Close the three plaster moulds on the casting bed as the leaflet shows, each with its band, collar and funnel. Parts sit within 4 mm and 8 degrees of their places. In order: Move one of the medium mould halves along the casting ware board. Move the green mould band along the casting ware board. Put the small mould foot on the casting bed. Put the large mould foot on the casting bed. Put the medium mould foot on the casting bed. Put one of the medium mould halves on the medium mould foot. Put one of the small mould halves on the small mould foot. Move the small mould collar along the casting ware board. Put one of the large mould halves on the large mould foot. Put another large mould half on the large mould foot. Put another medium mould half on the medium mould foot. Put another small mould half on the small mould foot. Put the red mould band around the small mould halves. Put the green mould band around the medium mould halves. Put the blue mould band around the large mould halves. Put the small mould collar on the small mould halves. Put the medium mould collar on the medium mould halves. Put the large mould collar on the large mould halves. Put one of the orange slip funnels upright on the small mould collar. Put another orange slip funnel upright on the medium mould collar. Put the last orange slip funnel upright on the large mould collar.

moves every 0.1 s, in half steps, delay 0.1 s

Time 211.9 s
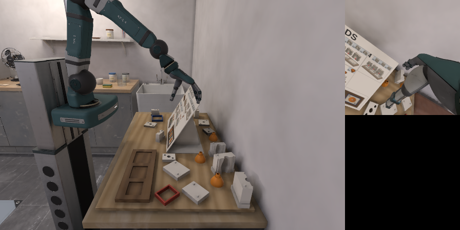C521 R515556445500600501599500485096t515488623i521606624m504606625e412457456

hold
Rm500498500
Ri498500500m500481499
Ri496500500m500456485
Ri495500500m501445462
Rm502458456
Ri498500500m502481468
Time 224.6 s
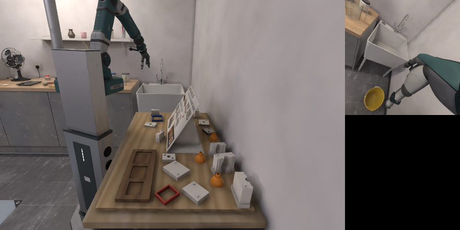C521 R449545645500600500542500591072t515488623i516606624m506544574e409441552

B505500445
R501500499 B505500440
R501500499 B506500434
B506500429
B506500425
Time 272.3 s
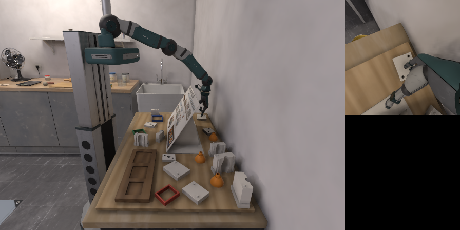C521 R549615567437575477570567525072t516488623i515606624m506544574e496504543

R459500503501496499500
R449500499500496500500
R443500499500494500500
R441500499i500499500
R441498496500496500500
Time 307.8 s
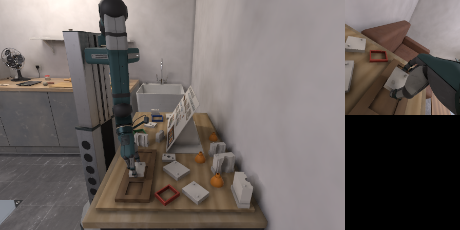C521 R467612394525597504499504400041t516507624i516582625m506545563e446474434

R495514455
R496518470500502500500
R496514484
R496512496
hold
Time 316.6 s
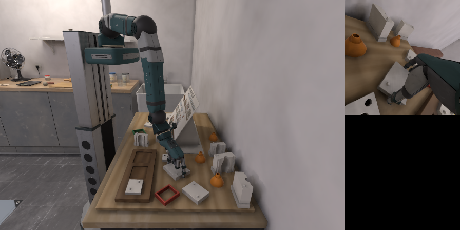C521 R506624412506600503555500416060t515494624i515597625m506544565e472486448

R496502499510530479500i500492502
R494502500509530480500
R494502500507526482500
R494502500506522483500t501508501m500500501
R496502501503518486500i500491501
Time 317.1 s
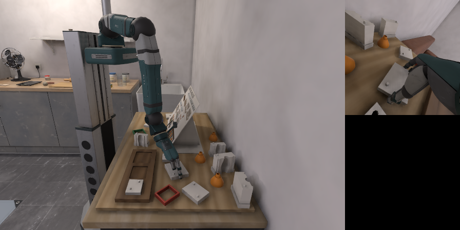C521 R506624412525596508530500405061t515495624i515598625m506544563e470488447

R497502500503514489500
R497502500502510493500
R499500499501506496500
R500500500
hold
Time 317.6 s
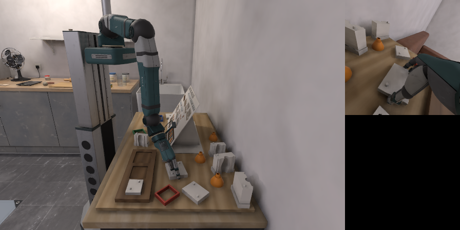C521 R506624412535594507520500402061t515495624i515597625m506544564e470489447

hold
Rt501515502i500486501m500500501
Rt502524502i501477501
Rt502528502i501473501m500500499
Rt502529501i501473500
hold
R500498500t502528501i501472500
R499484501
R496470501
R487462507499502499500
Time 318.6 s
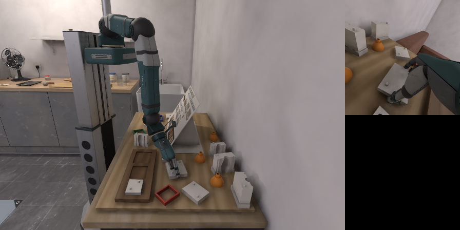C521 R506622412535594507520500402059t516496624i515596625m506544564e470488447

R471462516500504497500
R449468527500508497500
R429478538500510497500
R413488548500512497500
R409496552500514497500
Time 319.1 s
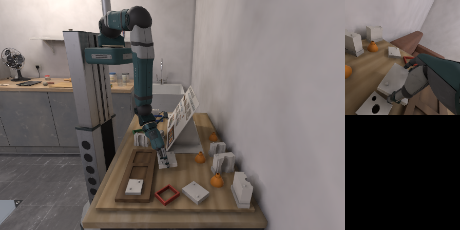C521 R493614418537593504513499401059t516496624i515596625m506544564e467479445

R410500551501514499500
R414502547500514500500
R427502540499514499500
R441502531499512499500
R460510522500508500500
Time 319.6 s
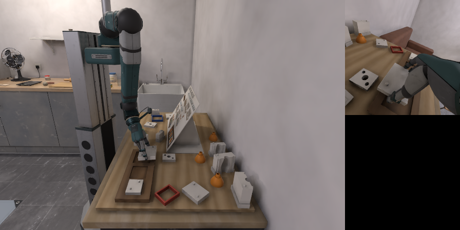C521 R472614430539592499500499400059t516496624i515596625m506544564e459482440

R476516512500504500500
R489516505500502500500t500528501m500501499
R494512503
R497506500
R500504500
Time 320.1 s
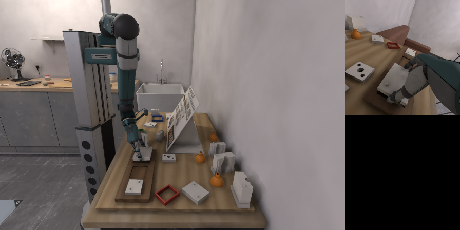C521 R467618433539592498497498400060t515496624i515596625m506545563e456487438

hold
R500500500
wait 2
R499502501
R499506501500498503500
R499508501
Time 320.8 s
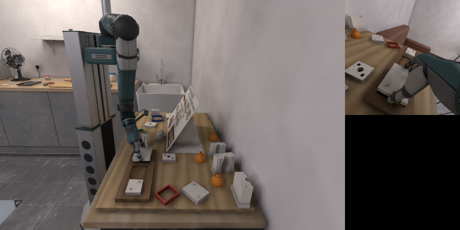C521 R467618433539592498497499400060t515496624i515596625m506545563e456487438

R500508500
R500508500
R500506500
R500504500
hold
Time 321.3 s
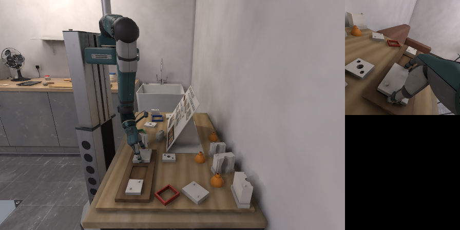C521 R467620433538593498498499400060t515496624i515596625m506545563e455489439

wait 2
Rt500514502i501486502
Rt500501500i500500501
Rt500498500i500502500
Rt500496500i500504500
Rt500494499i500507499m500499503
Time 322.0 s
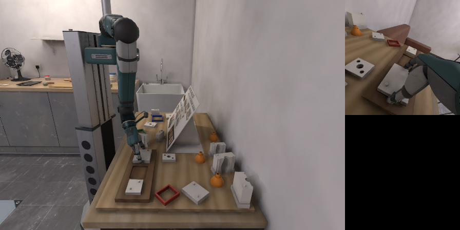C521 R467621433538593498498499400063t515494624i515598625m506545563e455490439

Rt500495499m500499506
Rt500499500i500502500
Rm500500506
Rm500500505
Rm500499505
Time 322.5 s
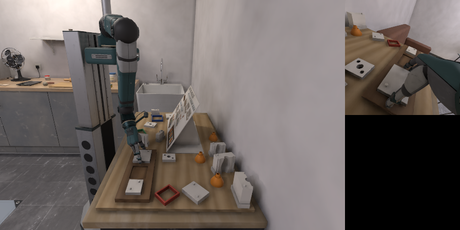C521 R467621433538593498498499400070t515489623i515604624m506544569e455489439

hold
R500498500
R500496500m500500501
R500496500
hold
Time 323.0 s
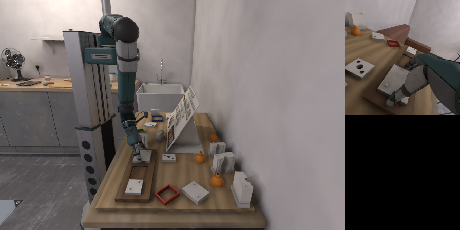C521 R467620433538593498498499400069t515489623i515604624m506543574e455489439

hold
hold
R500484500
R501468499501500501500
R507460493500496503500
R519464485499492504500
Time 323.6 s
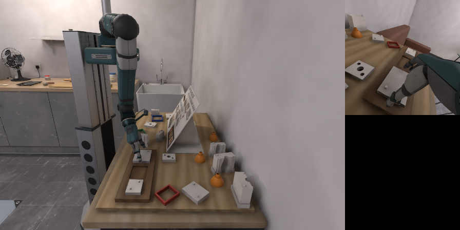C521 R467617433537593498498499400069t515489623i515604624m506543574e456486438

R535474470498486507500
R550486454497480511500
R568496440497474514500
R579500429497472517500
R583502425495470518500
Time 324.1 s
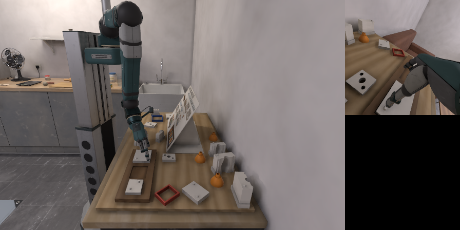C521 R477611423530595501513497401069t515489623i515604624m506543574e460476440

R583502425494470517500
R583502425494470517500
R583502425494470517500
R583502425493472515500
R583504428493472515500
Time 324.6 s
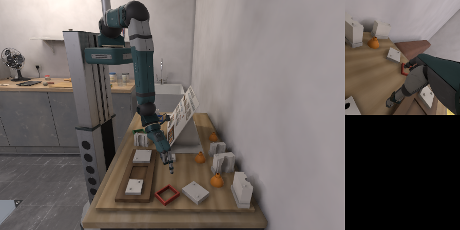C521 R498613403513599503540497408069t515489623i515604624m506543574e466476444

R576504432493474515500
R569502439494476514500
R560502447494480511500
R550502457494484508500
R536504468496488504500
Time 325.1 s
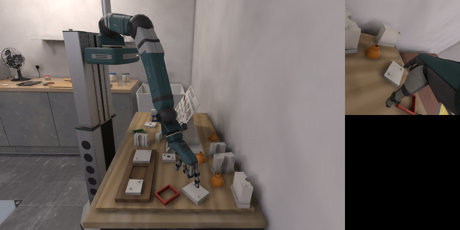C521 R517614386499600499560500420069t515489623i515604624m506543574e469487446

R526508478497492503500
R516510488499496501500
R507510493499498501500
hold
R500502500
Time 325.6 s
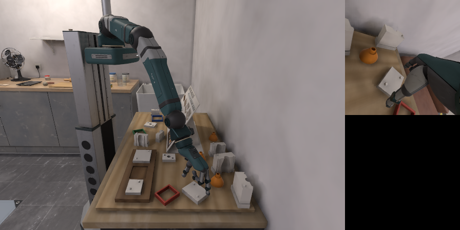C521 R523616380496600497565500424069t515489623i515604624m506543574e469496448

hold
hold
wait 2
R500516500
R501530501
R500534503
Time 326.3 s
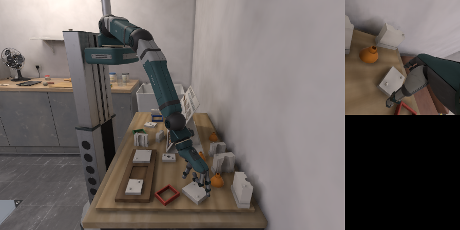C521 R523618380496600497565500424069t515489623i515604624m506543574e469498448

R500526500
R500518500
R500512500
R500508500
hold
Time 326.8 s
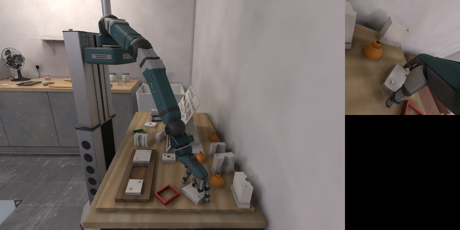C521 R523623381496600497565500424069t515489623i515604624m506543574e468506450

hold
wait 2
R501500499t500507501i500492502
R501502499i500490501
R501502499t500506501
Rt500504500i500495500
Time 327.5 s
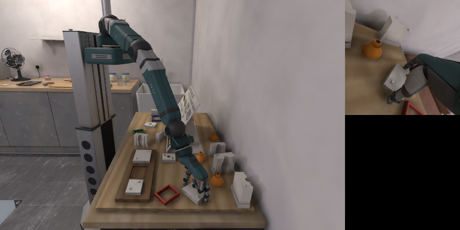C521 R523624380496600497565500424058t515496625i515595625m506543574e467508451

Rt500504500i500495500
Ri500494500
Rt500503500i500495500
Rt500501500i500501500
Rt500504500i500496500m500500499
Rt500508501i501492501m500500497
R500500500501502499500t500510501i501489501
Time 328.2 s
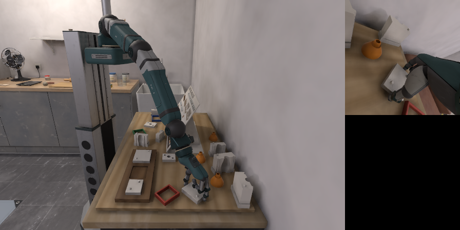C521 R523624380496600497565500424051t515500624i515590625m506543574e467508451

R500500500504508496500t500509501i501491501m500500497
R499500499504512493500i500491500m500500497
R499502499507518490500m500500497
R496502499509524486500t501507501i500492500m500500497
R496502499510528485500m500500497
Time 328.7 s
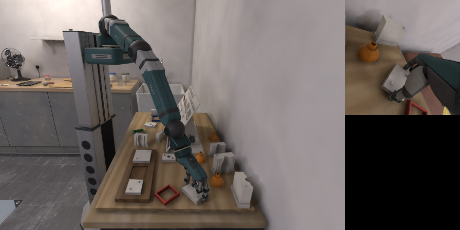C521 R523624380502600501557500418050t514500625i515589626m506544569e467508451

R496500499510528482500m500500497
R496502499509528483500i500493500m500500497
R496502499509524483500
R494502500506520486500
R494502500504518487500m500501499
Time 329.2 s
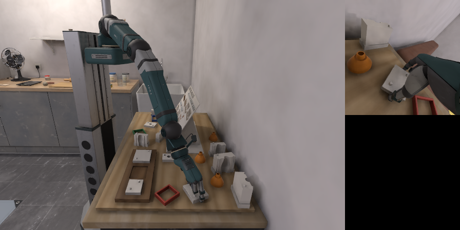C521 R523624380518598507536500407051t515500625i515589625m506544565e466507450

R496500499503514489500t502507500
R499500499503510492500
R499500499502508493500
R499500499501506496500
hold
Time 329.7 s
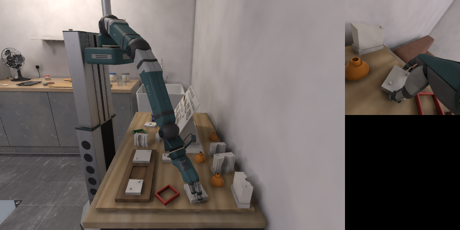C521 R523624380527596507526500403051t516500624i515589625m506545564e466506449

hold
Rt500510501i500491500m500500501
Rt501518501i501483500
Rt501526500i502476498
Ri502475498m500500499
R500500500t501526499
R500498500
R499486501m500500499
R497470503
R487460507500502500500
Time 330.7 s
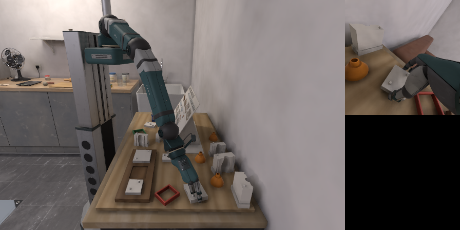C521 R522623380527596507525500403050t516501625i515588625m506545564e466505449

R474460511
R454468522500504500500
R436478531500508500500
R419486540500510500500
R406490544500510500500
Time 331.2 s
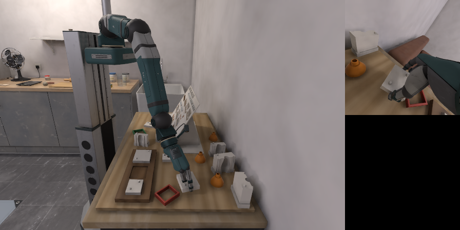C521 R513615384528596506522499402050t516501625i515588625m506545563e466488444

R402490545500512500500
R402490545500514500500
R402492545500514500500
R404494545500514500500
R412498541500514500500
